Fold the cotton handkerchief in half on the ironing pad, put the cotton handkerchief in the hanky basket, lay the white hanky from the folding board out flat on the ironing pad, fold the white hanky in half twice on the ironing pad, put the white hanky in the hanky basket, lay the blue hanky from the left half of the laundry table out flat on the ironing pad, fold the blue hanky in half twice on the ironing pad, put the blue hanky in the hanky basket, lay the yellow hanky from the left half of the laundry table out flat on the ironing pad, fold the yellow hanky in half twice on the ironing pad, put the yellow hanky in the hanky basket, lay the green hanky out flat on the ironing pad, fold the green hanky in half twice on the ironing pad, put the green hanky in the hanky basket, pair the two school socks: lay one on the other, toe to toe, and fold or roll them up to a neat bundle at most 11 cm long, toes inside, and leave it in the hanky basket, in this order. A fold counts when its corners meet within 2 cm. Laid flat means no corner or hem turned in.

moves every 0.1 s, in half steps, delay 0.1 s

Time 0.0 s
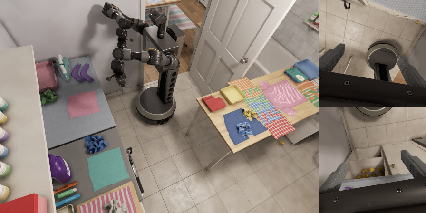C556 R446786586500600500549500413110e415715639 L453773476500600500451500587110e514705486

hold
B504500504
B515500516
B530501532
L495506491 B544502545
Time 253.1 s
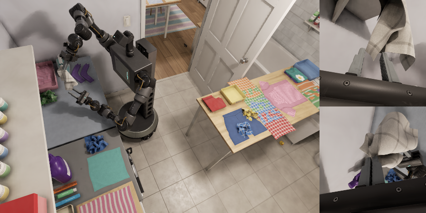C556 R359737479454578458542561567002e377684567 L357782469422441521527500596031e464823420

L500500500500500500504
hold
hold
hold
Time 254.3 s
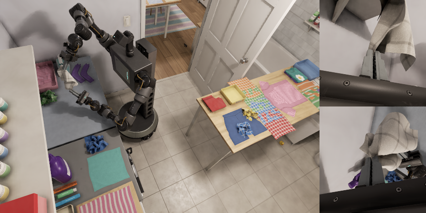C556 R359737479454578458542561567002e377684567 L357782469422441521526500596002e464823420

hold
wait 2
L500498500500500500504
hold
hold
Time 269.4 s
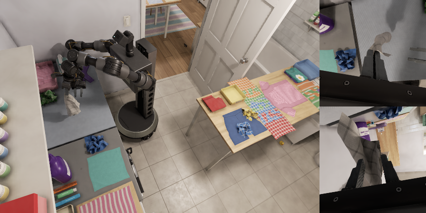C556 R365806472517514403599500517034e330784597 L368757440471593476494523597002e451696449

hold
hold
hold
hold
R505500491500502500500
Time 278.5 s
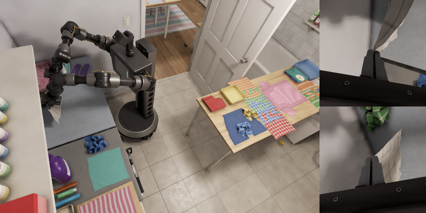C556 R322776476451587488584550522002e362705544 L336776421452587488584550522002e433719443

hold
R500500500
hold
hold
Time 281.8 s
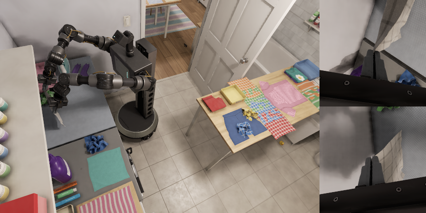C556 R313780464456585470570553548002e356711544 L346780415456585470570553548002e439716438

R512522507 L511522509500500503500
R520534514497498500500e489502517 L520534514
R527538518 L526540519502502504500
R533536523497498500500 L533538523
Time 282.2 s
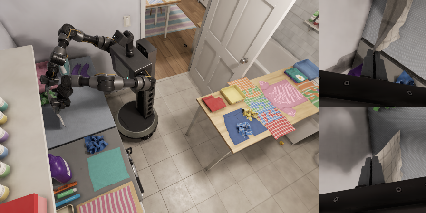C556 R316785465456584468569554548002e354712546 L349785418455584470569554548002e440716435

R538534527 L538532524
R538532529497498500500 L539530528502502501500
R540530531 L540530531e524494481
R539530528497500500500 L541530529500500503500
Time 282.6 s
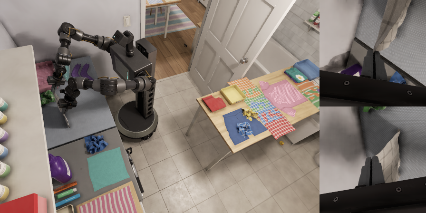C556 R323792471456583466569555548002e351712551 L356792423453584471569555547002e445717428

R541530526 L539530528500500503500
R539534528 L538534527
R536536525500498500500e497502503 L536536525
R533538525 L535536524
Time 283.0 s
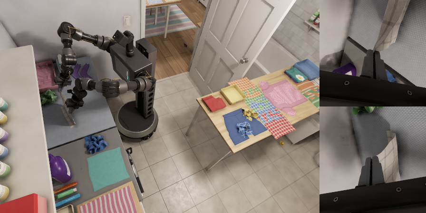C556 R332800477456583465568556547002e349713553 L365800429452583471568556547002e449717424

R535538524 L535538524502502501500
R535538524498500499500 L535538524
R535538524 L535540524
R532540524 L533540523e493508499
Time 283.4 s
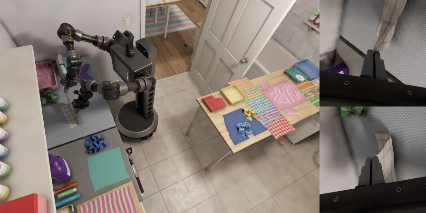C556 R340808482457583464568556547002e348715552 L373808434451583472568556547002e450720422

R530542523500498500500 L530542523500500500500
R530544523 L530544523
R532546521 L530546520500500503500
R529544519499500502500e503518471 L529544519
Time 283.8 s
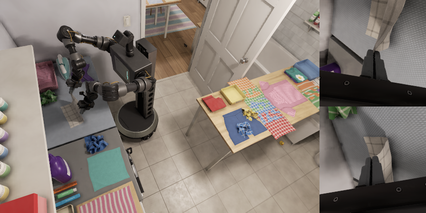C556 R345816486457583464568556547002e347718550 L378816438451583472568556547002e448722422

R529546519e503522469 L530546520
R530546520e501526467 L530546523500502500500
R530544523498498499500e496534473 L529544522
R530542523e492542475 L530542520
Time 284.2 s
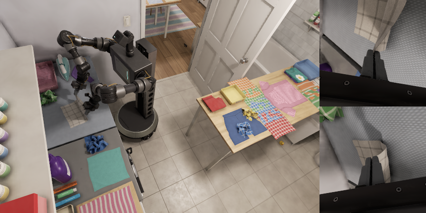C556 R352826490457582463568557547002e348725542 L385826442450582473568557546002e444728422

R532542521e500544466 L532542521502500501500
R532540521499500502500e510536457 L532542524
R533540523 L533540523
R535540524 L535538524499500502500
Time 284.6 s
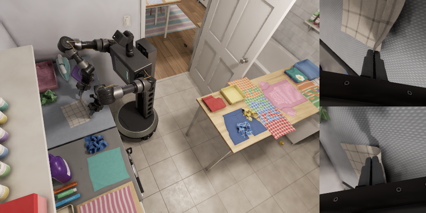C556 R358834494457582462567558546002e348731537 L391834446449582473567557547002e440732422

R533538523500498500500 L535538524499502502500
R530534523497498500500 L532536524500502503500
R529530522e543520442 L527528520
R523520516e544510448 L521522515e481530510
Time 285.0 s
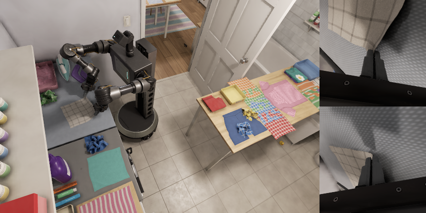C556 R365842499457581460567558546002e355739523 L398842452447581474567558546002e433740427

R518512510e534508463 L517514511e489530501
R509508505500500500500e518508481 L509508505
R503504503
hold
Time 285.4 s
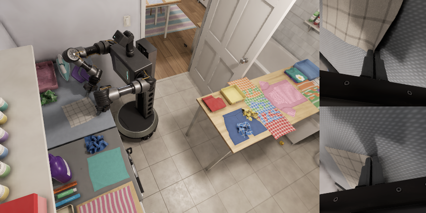C556 R367844501457581460567559546002e359740518 L400844453447581474567558546002e432744427

hold
hold
hold
hold
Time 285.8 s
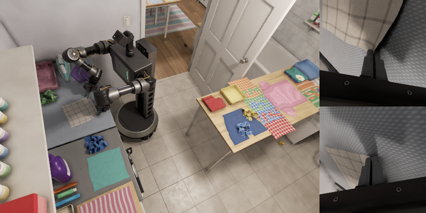C556 R367844501457581460567558546002e359740518 L400844453447581474567558546002e432744427

R499500502499500502510 L502500501500500503514
R497500503 L503500500499500502510
R500500503500500500500 L504500498500500500500
R499500504
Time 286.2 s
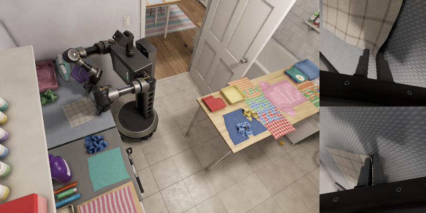C556 R367844501456580459566559546011e360740517 L401844453447580474567559546016e431744428

R497498510 L508498494
R495496519 L516496490
R492490528e499484504 L523490482
R487486528501500498506e523444504 L524484478501500498506
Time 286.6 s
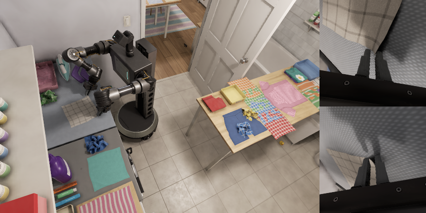C556 R366843505457581460567559546012e359739518 L403843451447581474566559546012e434743425

R485480518505500494500e483434548 L514480478504500493500
R483474501510500488516e421454609 L498476480510500485515
R478468495516500477500e380480665 L485468480516500477500
R466462490520500470510e393494674 L474460478520500473508
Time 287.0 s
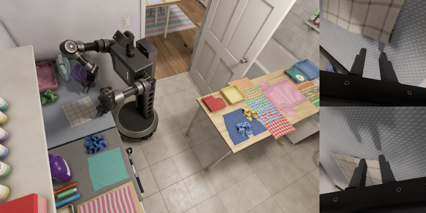C556 R363839506462585464570552549028e355730528 L405839447453585478570552549028e442740418

R460460479520500470500e428496641 L464460475520500470500
R456464465519500471507e465496588 L455464470519500471507
R452468457519500474500e487494547 L449470465519500474500
R451474456516500477500e497494516 L443476465516500477500
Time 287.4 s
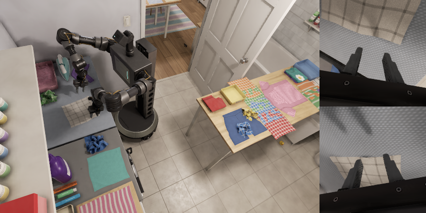C556 R353831501482596478579527555043e339728558 L395830440474596491579527555043e453733411

R453478460514500480500 L445478469514500480500
R459480465514500483507 L451480474510500482507
R469486474510500488500 L466484482507500485500
R480488480508500491500 L476488485506500490500
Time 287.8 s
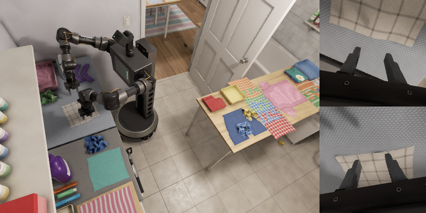C556 R345827494494599487582512557050e339728557 L386827435486599499582513556050e449733414

R489494491
hold
L500500500
hold
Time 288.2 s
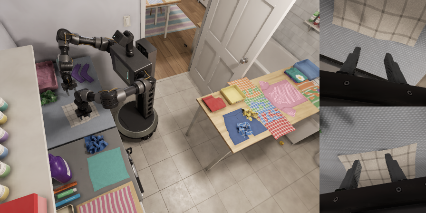C556 R343826492497599489582508557050e340728555 L384826434489599501582509556050e446733416

hold
R502508494 L497508503500500497500
R506516490503500500500 L494516508
R509526484507500498500 L488524514500498494500
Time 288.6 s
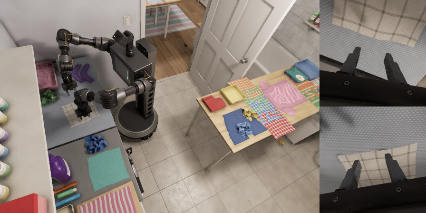C556 R344827491497599489582509557050e340729554 L383827434490599501582508556050e446733417

R508530481507500498500 L484530516500498494500
R511534478507500498500 L484534516499500492500
R510534479507500498500 L486534517499500492500
R512534479507500498500 L485534518501500493500
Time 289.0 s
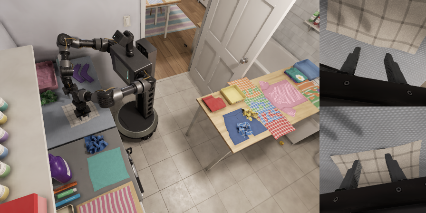C556 R346833487499600495582504557050e341733547 L380833437495600500582504557050e439738421

R511532481507500498496 L484534516500500494496
R510534482506500500500 L488536514500500494500
R507536485504500498500e511522468 L490536512498500496500e475520523
R505538491503500500500e506524477 L494536508
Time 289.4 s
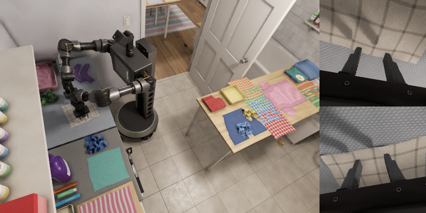C556 R348840483500600499582501557046e344738538 L377840440499600500582500557046e433743426

R503532497e498528490 L496532505
R501526498e491534498 L500524503
R501516498e491524505 L500518503
R500508500 L500508500
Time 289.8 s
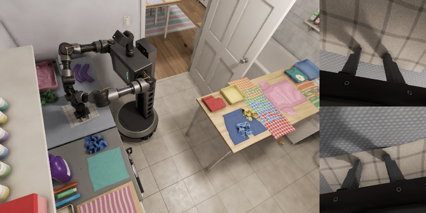C556 R348847482500600500582500557046e343745535 L377847441500600500582500557046e430748428

hold
R500504500
R500504500500500500495 L500504500500500500495
hold
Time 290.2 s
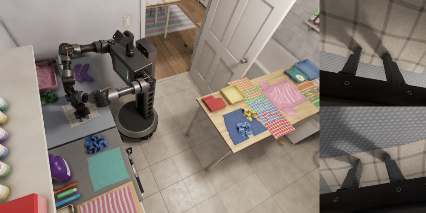C556 R348847482500600500582500557046e343746535 L377847441500600500582500557046e430748428

L500504500500500500495
R500504500500500500497
hold
hold
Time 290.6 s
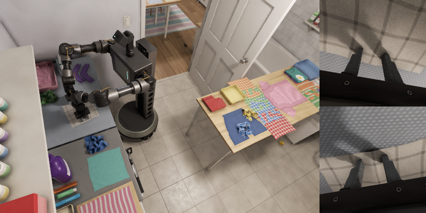C556 R348847482500600500582500557038e343746535 L377847442500600500582500557040e430748428

R499504502500500500496 L498504499500500500495
hold
L498504499500500500497
hold
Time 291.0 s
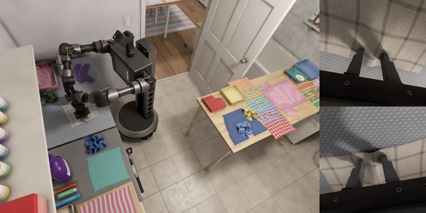C556 R348847482500600500582500557034e343746536 L377847442500600500582500557032e430748428

R497504500500500500495 L500504500500500500496
hold
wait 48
R500504500500500500495 L498504499500500500495
hold
